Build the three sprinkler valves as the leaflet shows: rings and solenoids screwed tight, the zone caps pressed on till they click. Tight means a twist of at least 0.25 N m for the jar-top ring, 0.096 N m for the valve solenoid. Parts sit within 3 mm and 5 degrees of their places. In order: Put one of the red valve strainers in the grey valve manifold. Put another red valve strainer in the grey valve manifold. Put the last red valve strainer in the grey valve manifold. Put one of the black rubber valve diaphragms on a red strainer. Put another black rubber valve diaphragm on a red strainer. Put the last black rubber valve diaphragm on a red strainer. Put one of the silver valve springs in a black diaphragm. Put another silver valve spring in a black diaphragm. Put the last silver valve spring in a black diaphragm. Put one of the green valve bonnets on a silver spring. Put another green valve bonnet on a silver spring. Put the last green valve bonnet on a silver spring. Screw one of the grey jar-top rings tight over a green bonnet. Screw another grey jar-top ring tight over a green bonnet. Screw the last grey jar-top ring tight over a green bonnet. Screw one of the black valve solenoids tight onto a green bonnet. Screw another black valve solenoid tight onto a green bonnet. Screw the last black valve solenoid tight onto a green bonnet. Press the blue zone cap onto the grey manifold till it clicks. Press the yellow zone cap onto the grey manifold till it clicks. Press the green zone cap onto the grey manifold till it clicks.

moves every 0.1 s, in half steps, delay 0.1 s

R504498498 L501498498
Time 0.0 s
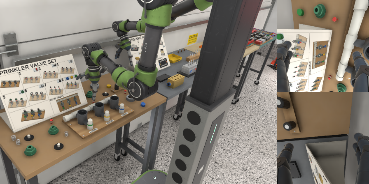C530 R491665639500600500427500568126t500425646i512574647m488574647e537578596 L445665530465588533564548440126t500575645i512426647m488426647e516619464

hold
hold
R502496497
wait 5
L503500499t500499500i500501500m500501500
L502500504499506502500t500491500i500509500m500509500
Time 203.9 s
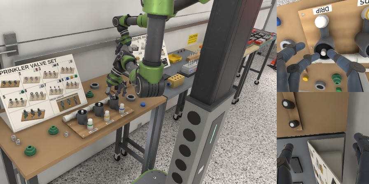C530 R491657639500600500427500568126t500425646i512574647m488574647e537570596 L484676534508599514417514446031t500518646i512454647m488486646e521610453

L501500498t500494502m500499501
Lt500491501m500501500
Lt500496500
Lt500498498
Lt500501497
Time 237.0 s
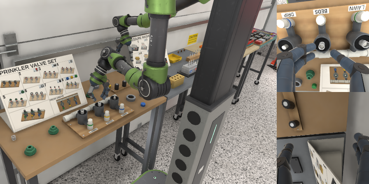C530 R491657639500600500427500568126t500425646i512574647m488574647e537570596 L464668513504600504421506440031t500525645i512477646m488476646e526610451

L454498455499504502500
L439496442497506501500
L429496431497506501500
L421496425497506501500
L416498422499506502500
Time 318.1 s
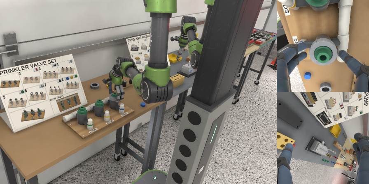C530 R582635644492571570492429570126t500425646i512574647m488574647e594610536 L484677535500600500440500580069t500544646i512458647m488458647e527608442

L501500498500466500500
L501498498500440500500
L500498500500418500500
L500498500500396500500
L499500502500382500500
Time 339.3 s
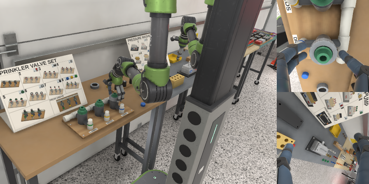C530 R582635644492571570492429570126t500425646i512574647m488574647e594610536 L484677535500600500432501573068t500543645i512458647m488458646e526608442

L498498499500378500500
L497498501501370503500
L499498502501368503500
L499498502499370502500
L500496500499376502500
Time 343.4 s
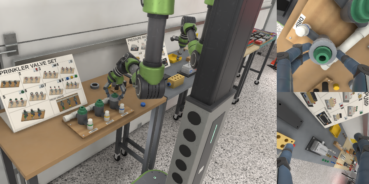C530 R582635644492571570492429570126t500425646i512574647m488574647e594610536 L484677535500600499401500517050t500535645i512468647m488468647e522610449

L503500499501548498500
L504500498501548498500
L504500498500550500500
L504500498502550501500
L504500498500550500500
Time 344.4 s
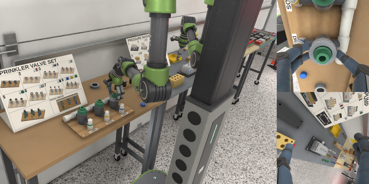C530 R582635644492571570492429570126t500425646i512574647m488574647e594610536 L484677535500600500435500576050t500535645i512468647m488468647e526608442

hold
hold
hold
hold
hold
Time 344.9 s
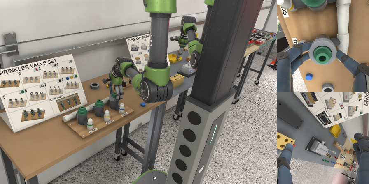C530 R582635644492571570492429570126t500425646i512574647m488574647e594610536 L484677535500600500444500583052t500536645i512467647m488467647e527608442

Lt500493499i500505499m500505499
Lt500501500i500501500m500501500
Lt500502500i500499500m500499500
Lt500502500i500497500m500497500
Lt500503500i500496500m500496500
L501500498t500507500i500491500m500492500
Lt500507500m500493500
Lt500504500
Lt500501500
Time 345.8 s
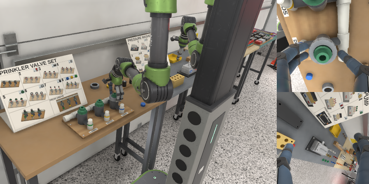C530 R582635644492571570492429570126t500425646i512574647m488574647e594610536 L484677535500600500444500583066t500543645i512460647m488460647e527608442

hold
L501498498500492500500
L501498498500476500500
L501498498500452500500
L502500497500428500500
L501500498502404501500
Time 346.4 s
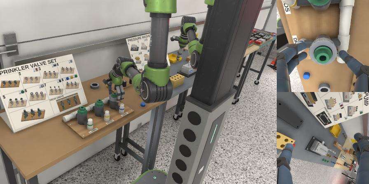C530 R582635644492571570492429570126t500425646i512574647m488574647e594610536 L484677535501600499435501576069t500544645i512458647m488458647e526608442

L501500498502386501500
L498500499501374503500
L499498502501368503500
L499498502499368502500
L499498502499372502500
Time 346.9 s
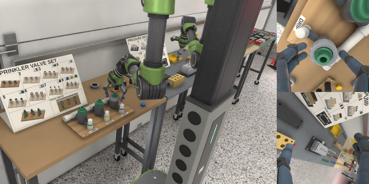C530 R582635644492571570492429570126t500425646i512574647m488574647e594610536 L484678535501600501400501509069t500544645i512458647m488458647e522610450

L500498500497386501500
L501498498498404499500
L501498498498428499500
L501498498498450499500
L501500498498468499500
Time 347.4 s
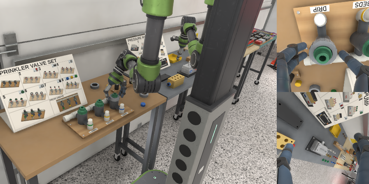C530 R582635644492571570492430571126t500425646i512574647m488574647e594610536 L484677535500600501422500437069t500544645i512458647m488458647e519610462

hold
hold
hold
hold
Lt500496500i500504500m500504500
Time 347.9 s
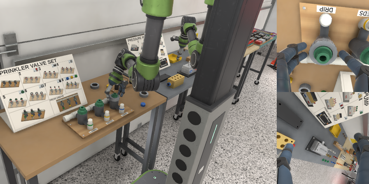C530 R582635644492571570492429571126t500425646i512574647m488574647e594610536 L484677535500600500432500427069t500544645i512458647m488458647e518610465

Lt500488500i500512500m500512500
Lt500488500i500512500m500512500
Lt500488500i500512500m500512500
Lt500501500i500508500m500504500
Lt500495499i500503499m500503499
Lt500489497i500507498m500507498
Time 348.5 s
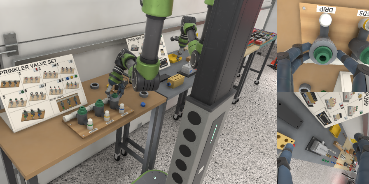C530 R582635644492571570492429570126t500425646i512574647m488574647e594610536 L484677535500600500432500427052t500536646i512468648m488468647e518610465

Lt500484496i500509497m500510497
Lm500510498
L501498498500508500500t500486497i500510498
L501496498500516500500
L501496498500528500500
L501496498500538500500
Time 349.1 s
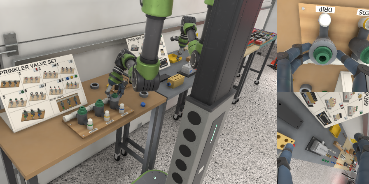C530 R582635644492571570492429570126t500425646i512574647m488574647e594610536 L484678535500600500429500429050t500534645i512468647m488468646e518610465

L501498498502546501500
L501498498502548501500
L502498497502548501500
L502498497500548500500
L502496497500550500500
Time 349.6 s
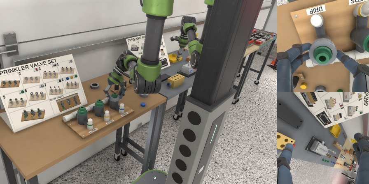C530 R582635644492571570492429570126t500425646i512574647m488574647e594610536 L484678535500600500410501456050t500534645i512468647m488468647e519610459

L502496497500550500500
L502496497502550501500
L501496498502548501500
L501496498502548501500
L501496498500548500500
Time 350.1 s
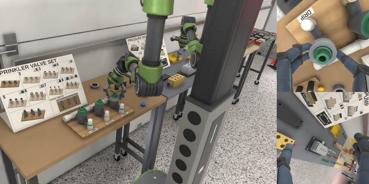C530 R582635644492571570492430571126t500425646i512574647m488574647e594610536 L484678535501600500401501486050t500534645i512468647m488468647e521610454

L501496498500548500500
L502496497500548500500
L502496497502548501500
L502498497502550501500
L502498497502550501500
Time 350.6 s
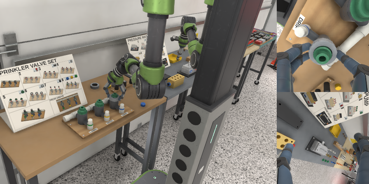C530 R582635644492571570492430571126t500425646i512574647m488574647e594610536 L484678535501600500402501520050t500534645i512468647m488468647e522609449

L502498497502548501500
L501498498502548501500
L501498498500548500500
L501498498500548500500
L501498498500548500500
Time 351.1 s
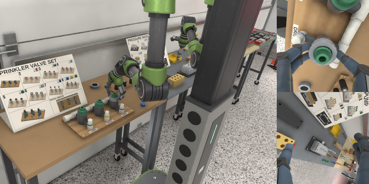C530 R582635644492571570492429570126t500425646i512574647m488574647e594610536 L484678535500600500415500552050t500534645i512468647m488468647e524609444

L502498497500548500500
L502498497502548501500
L502498497502542501500
L502498497502532501500
L502498497500520500500
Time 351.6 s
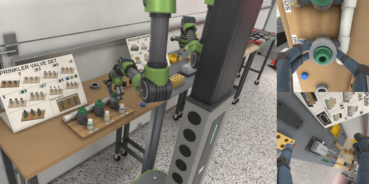C530 R582635644492571570492430571126t500425646i512574647m488574647e594610536 L484678535500600500439500579050t500534645i512468647m488468647e527608442

hold
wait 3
Lt500490499i500508499m500508499
Lt500497500i500503500m500503500
Lt500501500i500499500m500499500
Lt500502500i500498500m500498500
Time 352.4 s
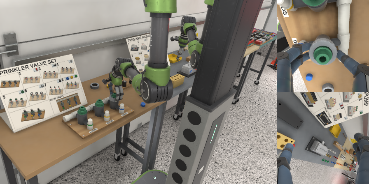C530 R582635644492571570492429571126t500425646i512574647m488574647e594610536 L484678535500600500444500583053t500537645i512467647m488467647e527608442

Lt500502500i500496500m500496500
Lt500503500i500495500m500495500
Lt500507500i500492500m500492500
hold
Lt500503500
hold
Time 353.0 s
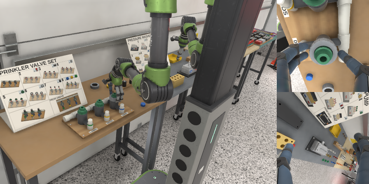C530 R582635644492571570492429570126t500425646i512574647m488574647e594610536 L484678535500600499444500583066t500543646i512460647m488460647e527608442

L501498498500498500500
L501498498500484500500
L501498498500466500500
L503500499500440500500
L503500499500416500500
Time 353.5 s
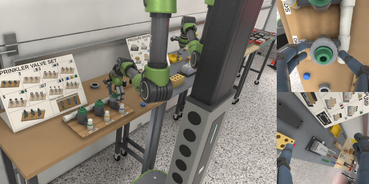C530 R582635644492571570492429570126t500425646i512574647m488574647e594610536 L484678534500600499435501576068t500543645i512458647m488458647e527608442

L500498500502394501500
L499498502501378503500
L499498502501370503500
L499498502501368503500
L499498502499370502500
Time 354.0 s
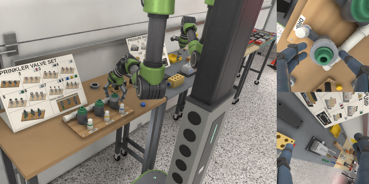C530 R582635644492571570492429570126t500425646i512574647m488574647e594610536 L484678535501600500400501509068t500543645i512458647m488458647e522609449

L500496500499376502500
L501498498497394501500
L501498498498416499500
L499498497498440499500
L499498497498458499500
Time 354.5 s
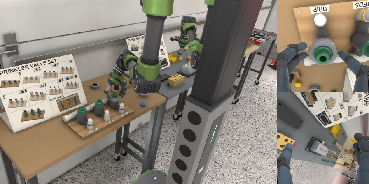C530 R582635644492571570492430571126t500425646i512574647m488574647e594610536 L484678535500600501422500437068t500543645i512458647m488458647e519610462

L500498496
hold
L501500498500496500500
L501500498
hold
